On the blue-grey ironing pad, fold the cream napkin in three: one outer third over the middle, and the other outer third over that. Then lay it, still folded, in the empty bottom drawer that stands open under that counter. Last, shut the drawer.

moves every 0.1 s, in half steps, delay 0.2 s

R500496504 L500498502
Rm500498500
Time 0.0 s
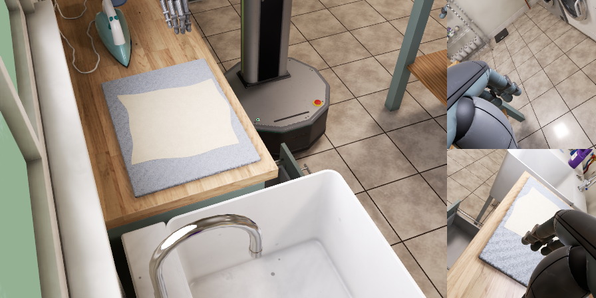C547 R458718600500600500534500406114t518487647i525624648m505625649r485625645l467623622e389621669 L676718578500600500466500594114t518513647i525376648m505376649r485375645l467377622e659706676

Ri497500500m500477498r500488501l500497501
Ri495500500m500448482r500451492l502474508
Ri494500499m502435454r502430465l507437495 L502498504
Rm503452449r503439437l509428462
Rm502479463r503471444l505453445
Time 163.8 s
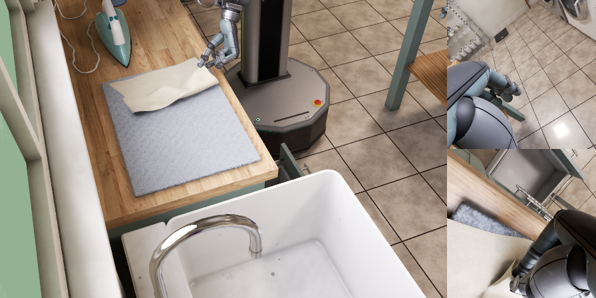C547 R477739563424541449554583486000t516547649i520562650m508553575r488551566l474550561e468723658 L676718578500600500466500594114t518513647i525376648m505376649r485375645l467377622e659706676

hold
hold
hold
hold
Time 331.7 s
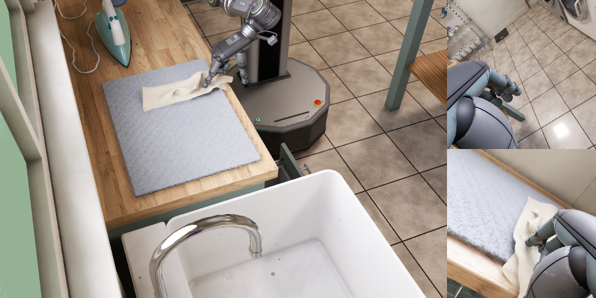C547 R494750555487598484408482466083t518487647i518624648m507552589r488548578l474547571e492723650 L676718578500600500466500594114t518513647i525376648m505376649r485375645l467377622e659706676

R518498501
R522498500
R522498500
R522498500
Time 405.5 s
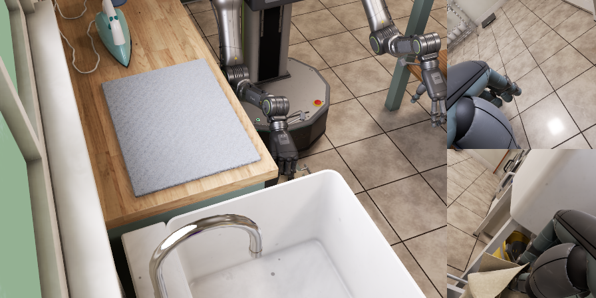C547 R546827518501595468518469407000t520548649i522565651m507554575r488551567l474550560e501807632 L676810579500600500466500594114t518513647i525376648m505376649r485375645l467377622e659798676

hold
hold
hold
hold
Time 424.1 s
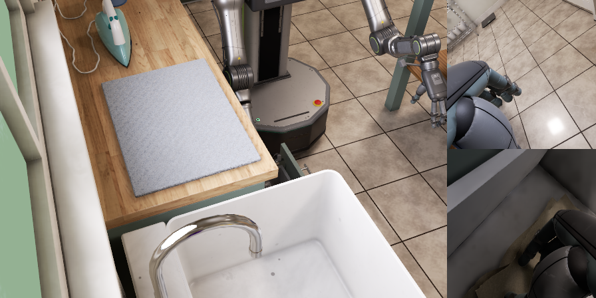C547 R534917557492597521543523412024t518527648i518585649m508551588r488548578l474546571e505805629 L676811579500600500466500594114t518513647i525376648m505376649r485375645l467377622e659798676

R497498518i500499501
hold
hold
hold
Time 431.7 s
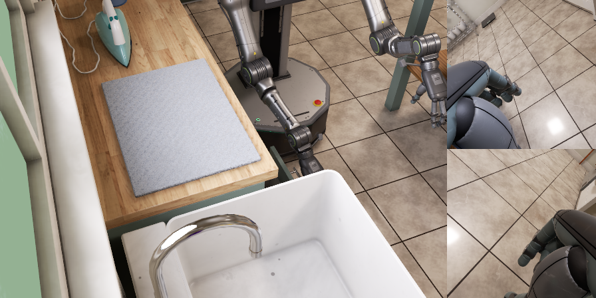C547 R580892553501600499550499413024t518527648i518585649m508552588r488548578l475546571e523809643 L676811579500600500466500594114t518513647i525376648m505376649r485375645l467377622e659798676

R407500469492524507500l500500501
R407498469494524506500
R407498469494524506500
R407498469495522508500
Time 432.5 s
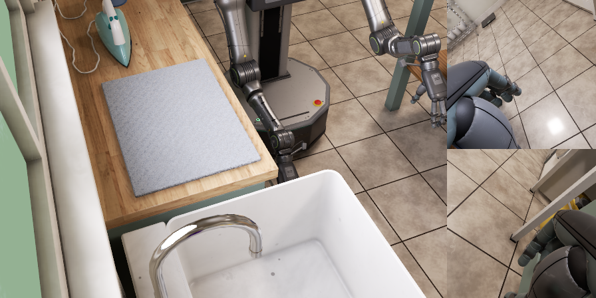C547 R553892543491599494529497404024t518527648i518585649m508552588r488548579l475547571e512812643 L676811579500600500466500594114t518513647i525376648m505376649r485375645l467377622e659798676

R409498469495518508500
R416498470494516506500
R424498474496514506500
R436498477496512504500
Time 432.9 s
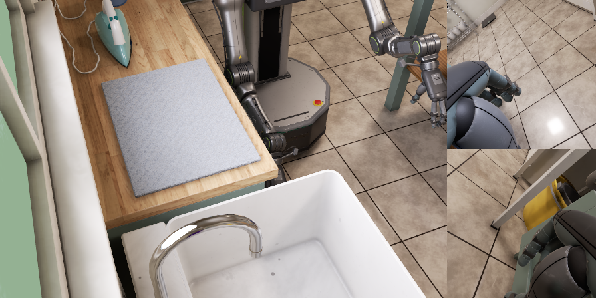C547 R539892538485599492520495402024t518527648i518585649m508552588r488548579l475546571e506812641 L676811579500600500466500594114t518513647i525376648m505376649r485375645l467377622e659798676

R448496482496512504500l500500499
R463496489
hold
hold
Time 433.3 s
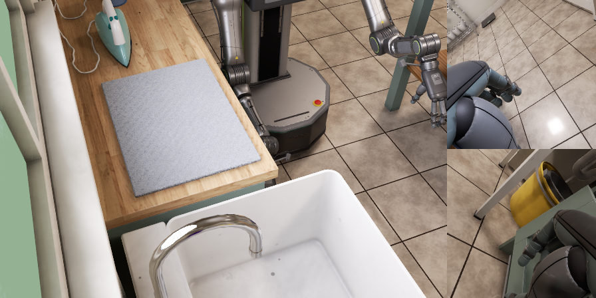C547 R528892534482598492513494401024t518527648i518585649m508552588r488548579l475546571e502811639 L676811579500600500466500594114t518513647i525376648m505376649r485375645l467377622e659798676

hold
Rl501500500
Rl501500501
R498498500
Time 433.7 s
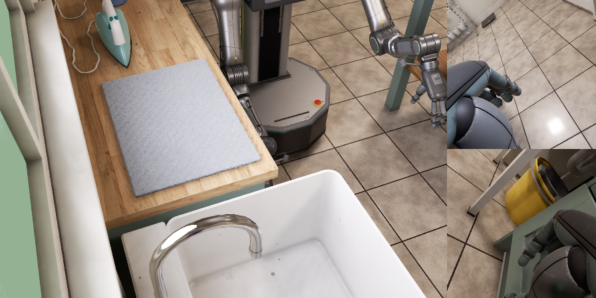C547 R525892534480598491511493401024t518527648i518585649m508552588r488548579l475547570e501811638 L676811579500600500466500594114t518513647i525376648m505376649r485375645l467377622e659798676

R492498499
R486498495
R479498494
R479498494
R481496493
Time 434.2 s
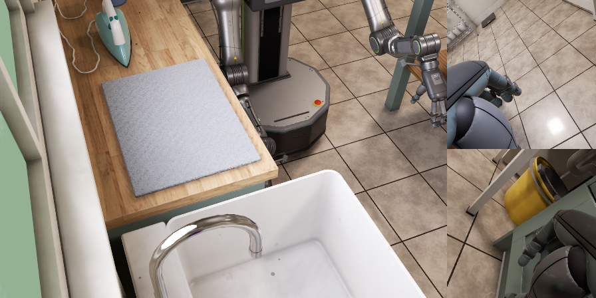C547 R524892533480598491511493401024t518527648i518585649m508552588r488548579l475546571e501811638 L676811579500600500466500594114t518513647i525376648m505376649r485375645l467377622e659798676

R484498495
R486498497
R490498497l499500500
R490498497l499500500
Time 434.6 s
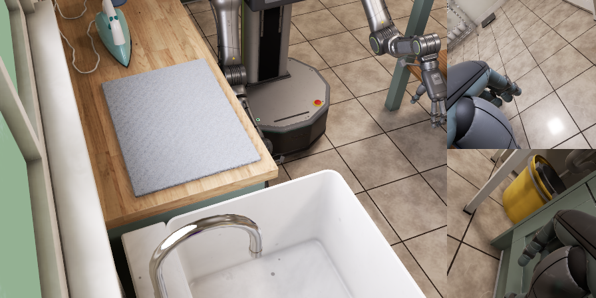C547 R521892532481598491511493401024t518527648i518585649m508552588r488548579l476546571e499810637 L676811579500600500466500594114t518513647i525376648m505376649r485375645l467377622e659798676

hold
hold
R494498498
hold
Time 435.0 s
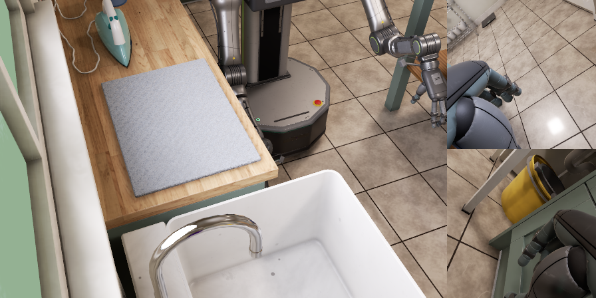C547 R521892532480597491511493401024t518527648i518585649m508552588r488548578l475546570e499810637 L676811579500600500466500594114t518513647i525376648m505376649r485375645l467377622e659798677

hold
R512494505t500498500i500501500l499501501
R531492512t500495500i500505500
R554486522t500491500i500508500
R573478531502498496500t500489500i500510500
R583466540504494496500t500489500i500511500 L500498502
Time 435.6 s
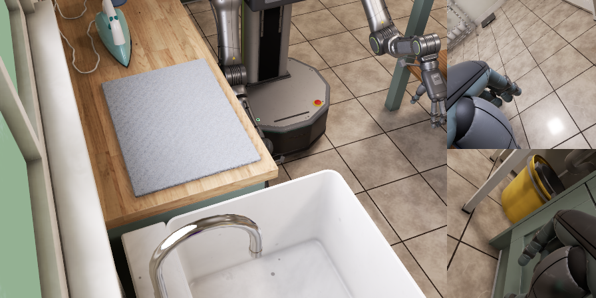C547 R522892532480598491511493401026t518525648i518587649m508552588r488548579l474547571e499811638 L676811578500600500466500594114t518513647i525376648m505376649r485375645l467377622e659798676

R590452543505490492500t500489500i500511500l501499500 L500498502
R588444548505488492500t500491500i500509500
R584442548505488492500i500505500
R576444546505488492500t500498500
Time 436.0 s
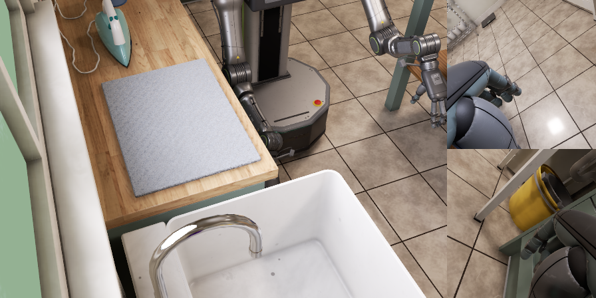C547 R534887538482598492513494401046t517512648i518600649m508552588r488548579l474547571e504813643 L676811578500600500466500594114t518513647i525376648m505376649r485375645l467377622e659798676

R565450537503490492500
R544466527
L500498502
hold
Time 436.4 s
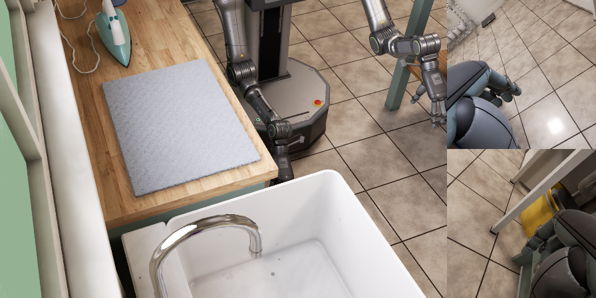C547 R547879545487599493519496402053t517507648i518605649m508552588r488548579l475546571e509815650 L676811579500600500466500594114t518513647i525376648m505376649r485375645l467377622e659798676

hold
R500498502502500500500
hold
hold
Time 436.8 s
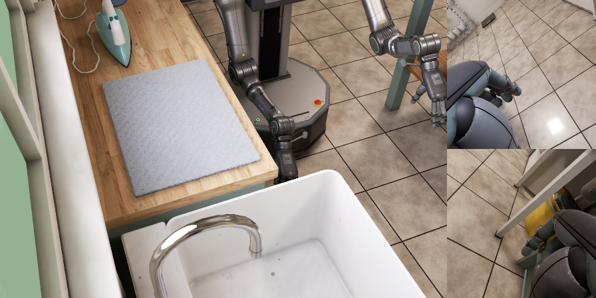C547 R550877546489599494521496402053t517507648i518605649m508552588r488548579l475546571e511815651 L676811579500600500466500594114t518513647i525376648m505376649r485375645l467377622e659798676

hold
R500498500
hold
hold
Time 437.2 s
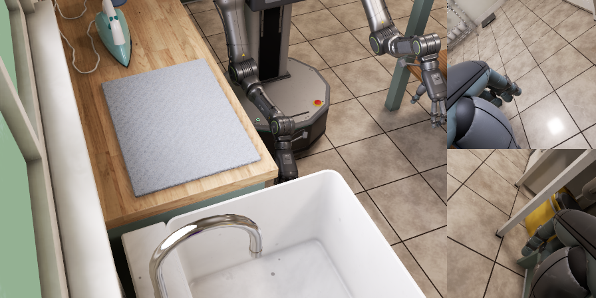C547 R550877547489599494521497402053t517507648i518605649m508552588r488548579l475546571e511815651 L676811579500600500466500594114t518513647i525376648m505376649r485375645l467377622e659798676

hold
hold
hold
hold
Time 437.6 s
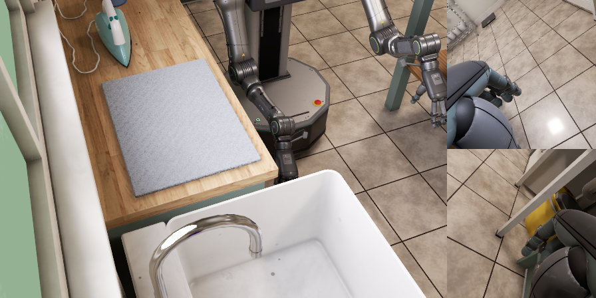C547 R550877547489599494521497402053t517507648i518605649m508552588r488548579l475546571e511815651 L676811579500600500466500594114t518513647i525376648m505376649r485375645l467377622e659798676

done
